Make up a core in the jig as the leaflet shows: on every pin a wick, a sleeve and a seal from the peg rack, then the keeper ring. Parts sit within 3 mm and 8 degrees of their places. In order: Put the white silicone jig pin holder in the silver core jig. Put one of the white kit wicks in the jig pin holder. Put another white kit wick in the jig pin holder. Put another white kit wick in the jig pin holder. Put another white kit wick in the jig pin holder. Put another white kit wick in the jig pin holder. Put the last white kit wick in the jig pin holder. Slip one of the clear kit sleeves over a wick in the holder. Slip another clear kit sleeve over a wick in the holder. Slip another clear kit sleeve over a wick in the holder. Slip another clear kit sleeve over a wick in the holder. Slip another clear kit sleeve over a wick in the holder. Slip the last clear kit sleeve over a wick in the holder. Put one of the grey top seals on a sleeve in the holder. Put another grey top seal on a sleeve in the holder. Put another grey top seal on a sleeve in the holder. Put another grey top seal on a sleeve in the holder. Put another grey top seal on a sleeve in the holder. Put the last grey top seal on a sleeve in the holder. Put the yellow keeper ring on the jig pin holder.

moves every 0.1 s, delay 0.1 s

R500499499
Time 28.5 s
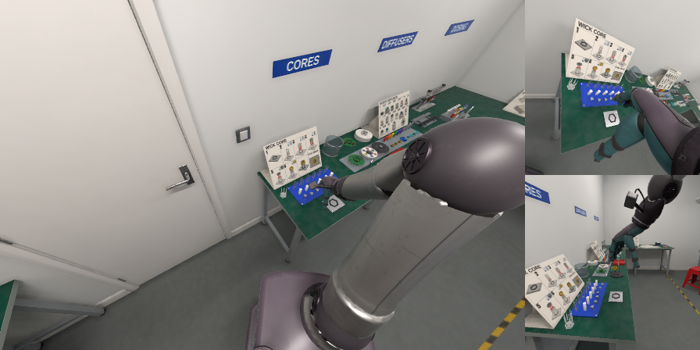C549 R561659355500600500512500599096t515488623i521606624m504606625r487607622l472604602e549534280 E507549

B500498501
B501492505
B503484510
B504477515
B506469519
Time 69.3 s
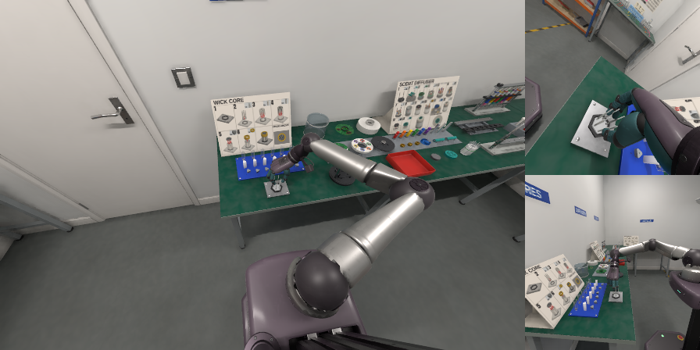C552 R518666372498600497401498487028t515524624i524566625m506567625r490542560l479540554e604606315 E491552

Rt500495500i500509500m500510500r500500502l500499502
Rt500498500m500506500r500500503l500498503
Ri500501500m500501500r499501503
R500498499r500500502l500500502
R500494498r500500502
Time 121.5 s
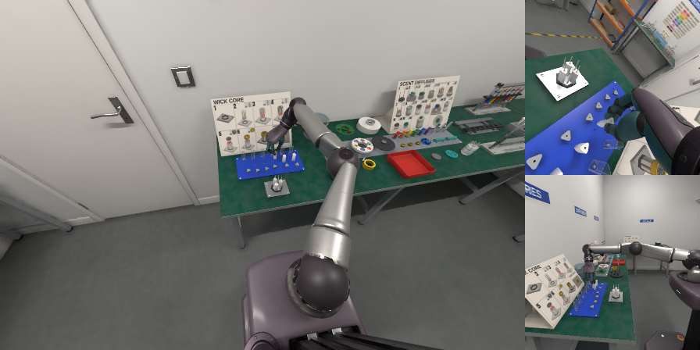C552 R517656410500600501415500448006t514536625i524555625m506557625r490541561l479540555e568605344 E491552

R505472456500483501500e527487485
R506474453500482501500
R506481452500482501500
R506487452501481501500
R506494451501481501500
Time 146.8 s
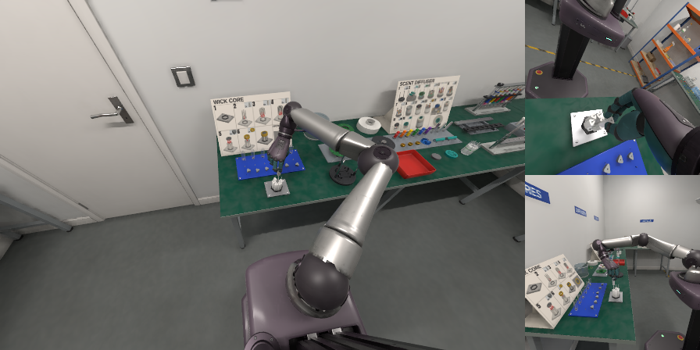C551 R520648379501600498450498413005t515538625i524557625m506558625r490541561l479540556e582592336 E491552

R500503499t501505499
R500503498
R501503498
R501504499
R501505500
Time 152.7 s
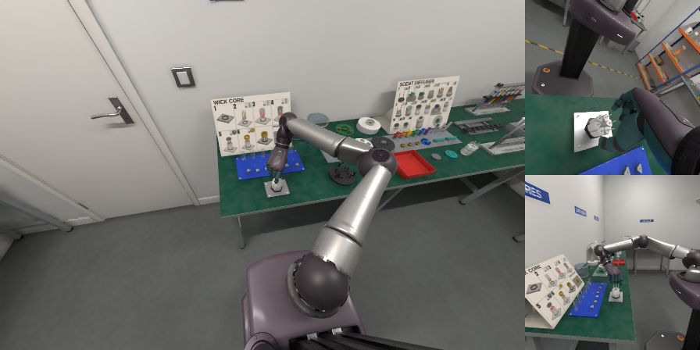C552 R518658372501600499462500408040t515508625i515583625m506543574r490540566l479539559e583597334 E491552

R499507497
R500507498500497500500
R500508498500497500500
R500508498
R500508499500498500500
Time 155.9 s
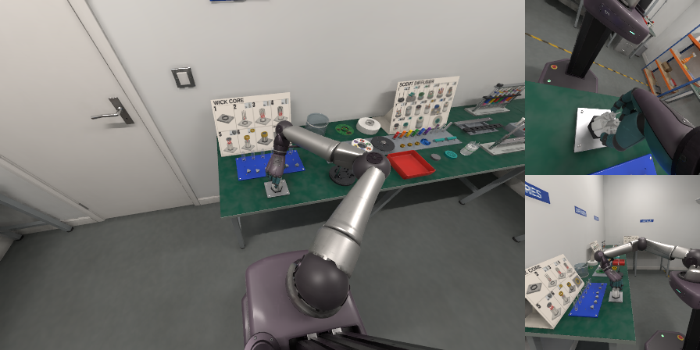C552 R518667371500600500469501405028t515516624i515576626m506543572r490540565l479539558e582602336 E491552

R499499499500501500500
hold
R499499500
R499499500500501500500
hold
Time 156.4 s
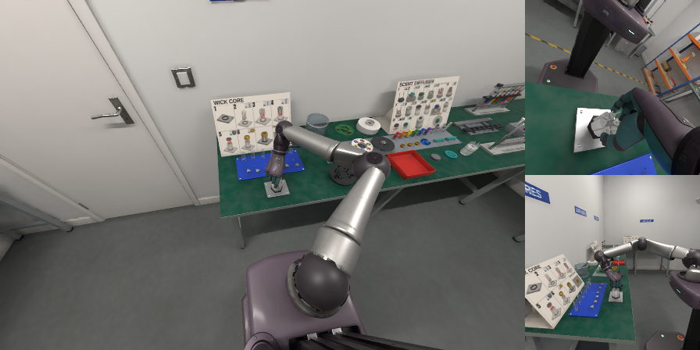C552 R517667372500600500468500405028t515516624i515576626m506543572r490540565l479539558e582602336 E491552

R499500500500501500500
hold
hold
R500499499
hold
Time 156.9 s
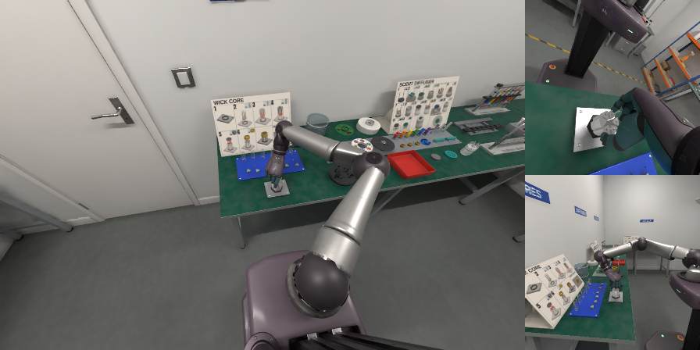C552 R517667372500600500468500405028t515516624i515576626m506543572r490540565l479539558e582602336 E491552

hold
Rt500501500
Rt500501500i501500500
Rt500498500i500502500
Rt500495500i500505500
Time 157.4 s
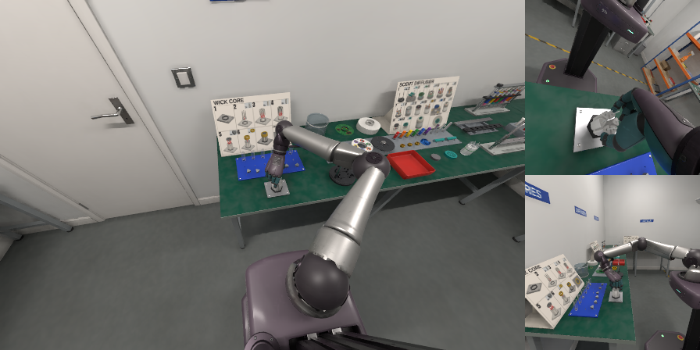C552 R517667372500600500467500405029t515516624i516576626m506543572r490540565l479539558e582602336 E491552

Rt500492500i500508500
Rt500495500m500500501r500500501l500500501
Ri500504500
Rm500500502l500500501
Rm500500501
R500499499
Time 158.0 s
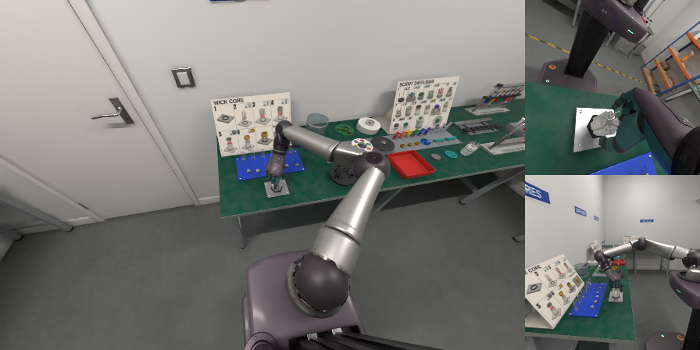C552 R517667372500600500467500405040t515509624i515585626m506543574r490540566l479539559e582602336 E491552

R500498499500504500500
R500497499500510500500
R500496499500517500500
R500496499500522500500
R500497499500524501500
R501498499500525501500e519500485
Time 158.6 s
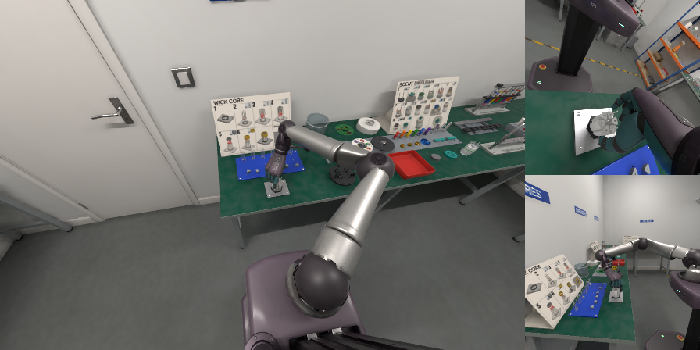C552 R517666372501600500451500413040t515509624i515585626m506543574r490540566l479539559e586601333 E491552

R501498499500526500500e519500484
R500498499500526500500
R499498500500526500500
R499499500501526500500
R500499500501526500500
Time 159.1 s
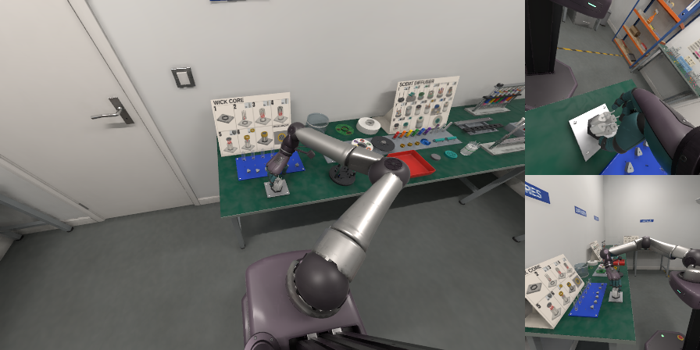C552 R517665372501600500424500435040t515509624i515585626m506543574r490540566l479539559e593599326 E491552

R500500500500526501500
R500500500500526501500
R500501499500525501500
R501501498500522500500
R501502498500517500500e510496487
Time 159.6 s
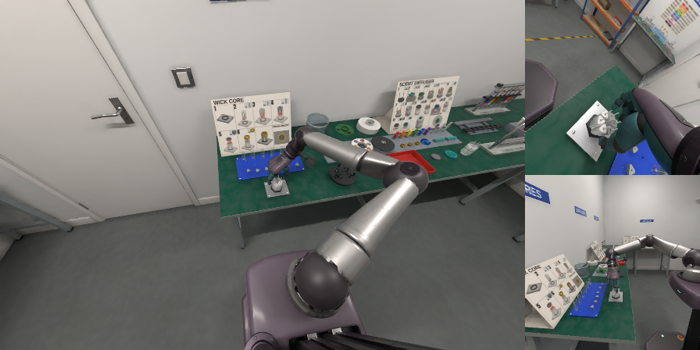C552 R517665372500600500406500466040t515509624i515585626m506543574r490540566l479539559e598595319 E491552

R501502498500511500500
R500502498
hold
R500501499
R500501499
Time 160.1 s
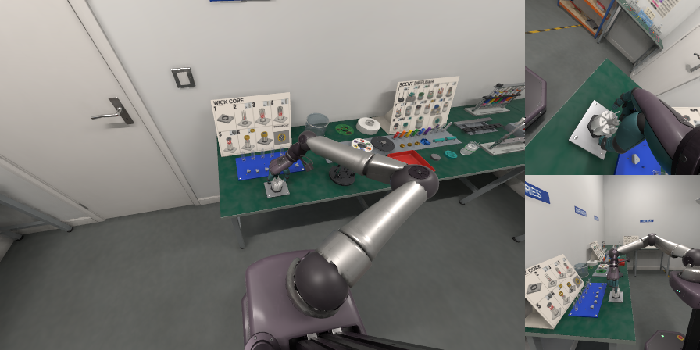C552 R517666372500600500402500478040t515509624i515585626m506543574r490540566l479539559e600595317 E491552

hold
hold
hold
Rt500505500i500495500
Ri500490500
Rt500505500
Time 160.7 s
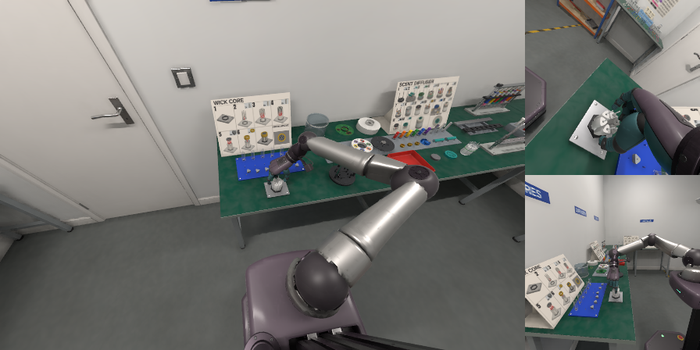C552 R517667372500600500402500478036t515512624i515582626m506543574r490540566l479539559e600596317 E491552

Rt500504500
Ri500499500
Rt500503500
Rt499500500i500497499
Rt500499500m500500499
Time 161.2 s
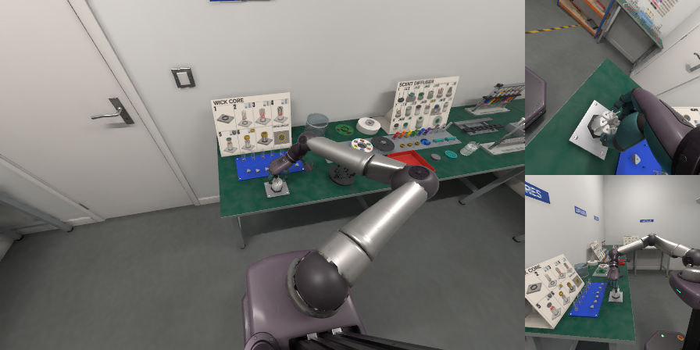C552 R517667372500600500402500478029t515516624i515576626m506543574r490540566l479539559e600596317 E491552

Rt500499500r500500499l500500499
Ri500498500m500500499
R500499499m500500499
hold
Rr500501499
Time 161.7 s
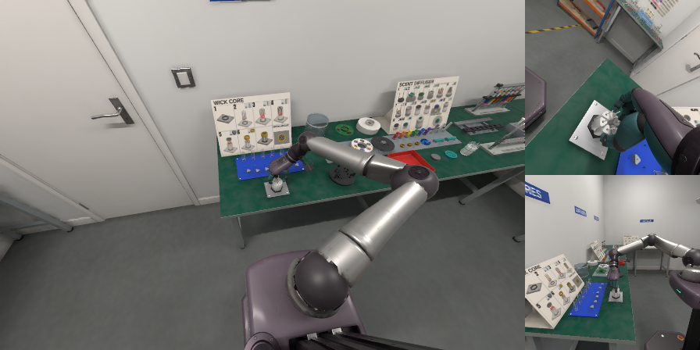C552 R517667372500600500402500478029t515515624i515576625m506543573r490540565l479539558e600596317 E491552

hold
hold
hold
hold
hold
hold
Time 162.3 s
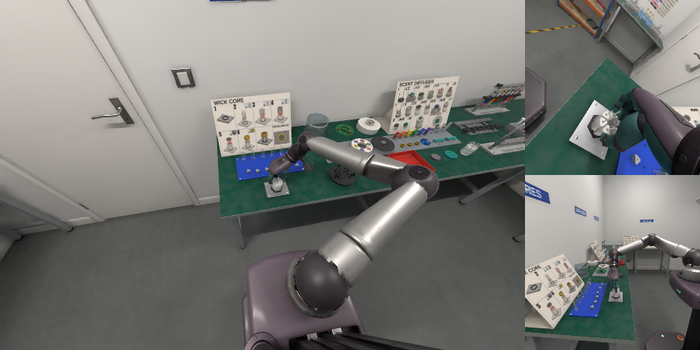C552 R517667372500600500402500478029t515515624i515576625m506543573r490541564l479539558e600596317 E491552

hold
hold
hold
hold
hold
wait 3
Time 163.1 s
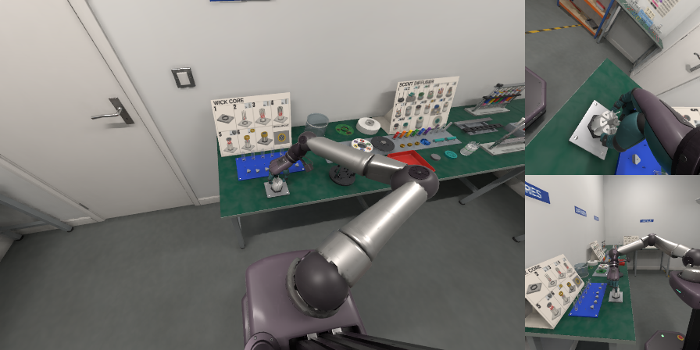C552 R517667372500600500402500478029t515515624i515576625m506543573r490541564l479539558e600596317 E491552

hold
hold
hold
hold
hold
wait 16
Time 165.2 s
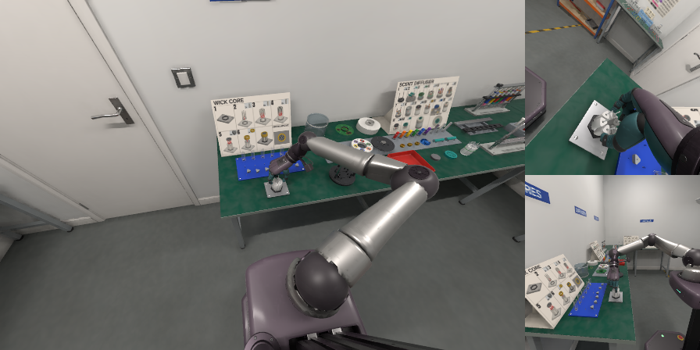C552 R517667372500600500402500478029t515515624i515576625m506543573r490541564l479539558e600596317 E491552

hold
hold
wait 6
R500500500
hold
hold
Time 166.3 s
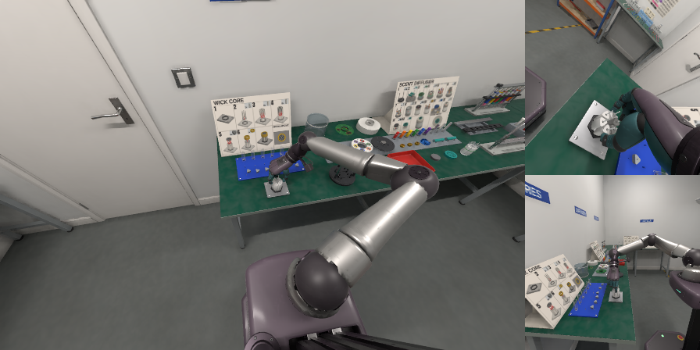C552 R517667372500600500402500478029t515515624i515576625m506543573r490541564l479539558e600596317 E491552

hold
hold
R500499499501501500500
R500499499501502500500
R500499499500503500500
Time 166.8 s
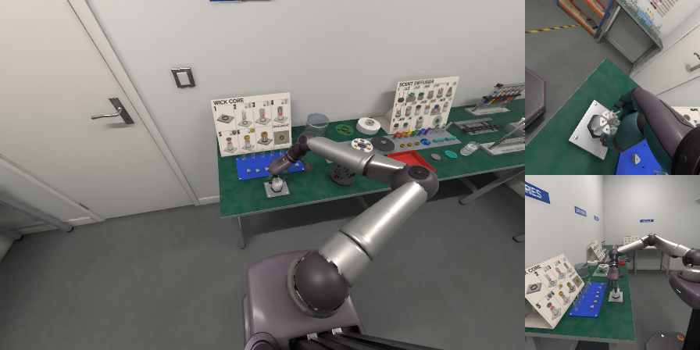C552 R517667372500600500402500479029t515515624i515576625m506543573r490541564l479539558e600595317 E491552

R501499499500503500500
R500499499500503500500
R500499499500503500500
hold
hold
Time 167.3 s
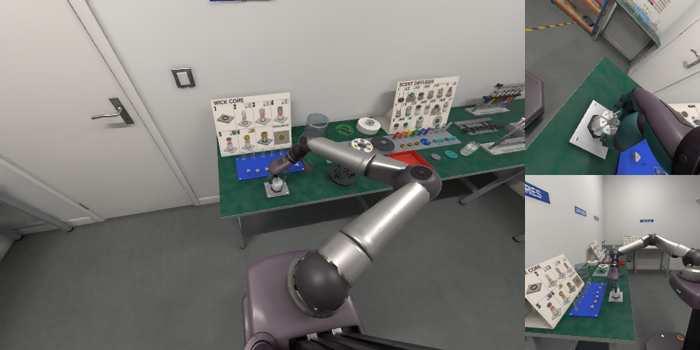C552 R517667372500600500402500483029t515515624i515576625m506543573r490541564l479539558e600595316 E491552

hold
R500499499500501500500
hold
R500500499500502500500
R500500500500502500500
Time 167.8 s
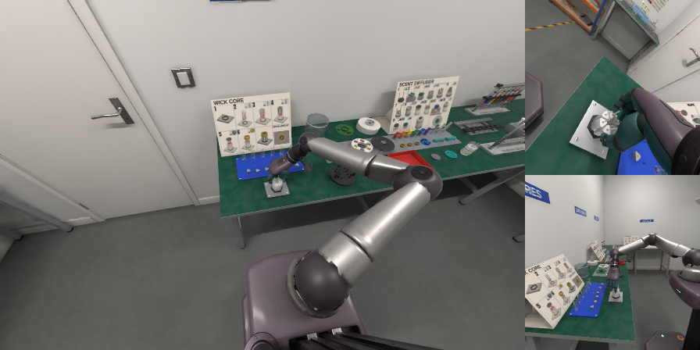C552 R517667372500600500401500484029t515515624i515576625m506543573r490541564l479539558e600594316 E491552

R500500500501502500500
hold
hold
hold
hold
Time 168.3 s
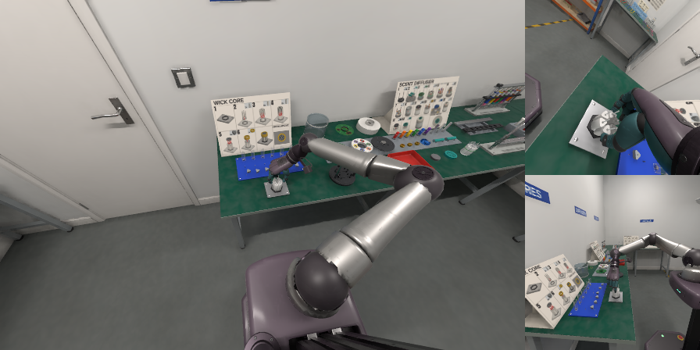C552 R517667372500600500401500486029t515515624i515576625m506543573r490541564l479539558e601594315 E491552

hold
hold
R501499499500499500500
hold
R500499499500498500500
R500499498500498500500
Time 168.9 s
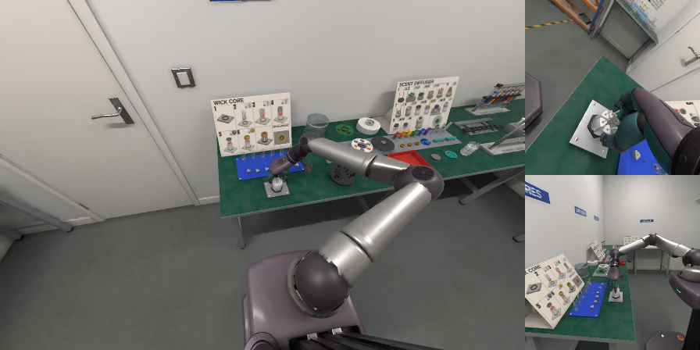C552 R517667372500600500401500485030t515515624i515576625m506543573r490541564l479539558e601594316 E491552

R500499498500498500500
hold
R500500499500499500500
hold
hold
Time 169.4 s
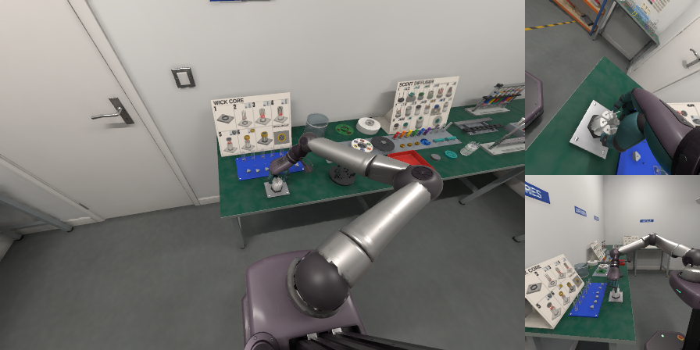C552 R517667372500600500402500483029t515515624i515576625m506543573r490541564l479539558e600595316 E491552

hold
Ri500499500
Rt500498500i500503500m500500501r500500501
Rt500495500i500507500r500500502l500500501
Rt500494500i500507500m500500502
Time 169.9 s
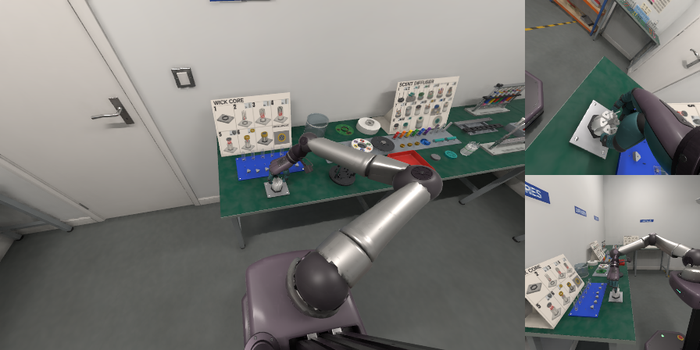C552 R517667372500600500402500483033t515514624i515579625m506543573r490541565l479539558e600595316 E491552

R500499499i500505500m500500501
hold
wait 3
R499498499
R499497499500504500500
R499497499500510500500
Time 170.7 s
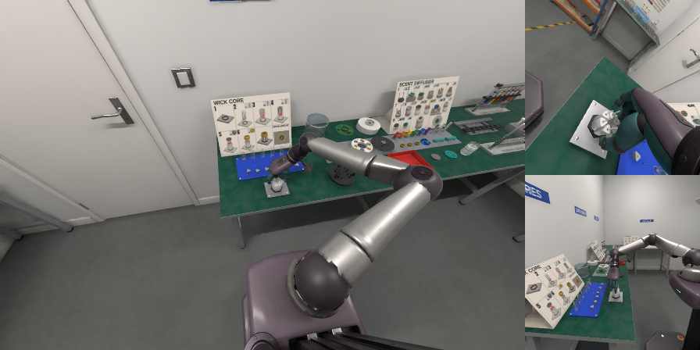C552 R517667372500600500401500483039t515509624i515584625m506543574r490541566l478539559e600594316 E491552

R500497499500517500500
R500497499500521500500
R501497499500524500500
R500497499500525500500e501478484
R499498499500525500500
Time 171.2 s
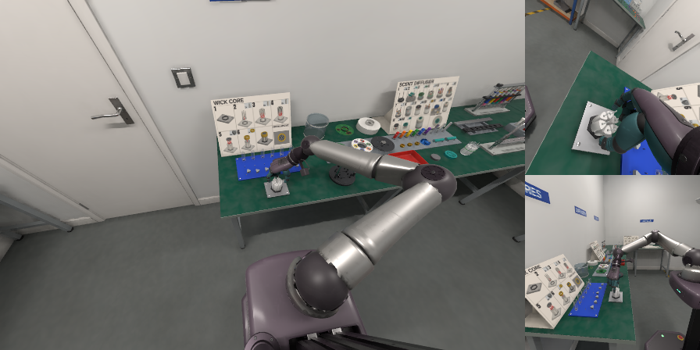C552 R517666372501600500401501511039t515509624i515584625m506543574r490541566l478539559e601587310 E491552

R498498499501525500500
R498499498501525500500
R499499498501525500500
R500499498500526500500
R500499499500526501500
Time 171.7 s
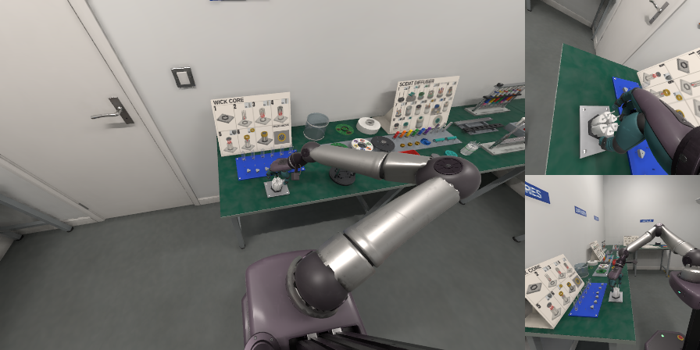C552 R517665372501600500410501544039t515509624i515584625m506543574r490541566l478539559e597573306 E491552

R500500499500525500500
R499501499501525500500
R499501499501522500500
R500501500501517500500
R501501500501511500500
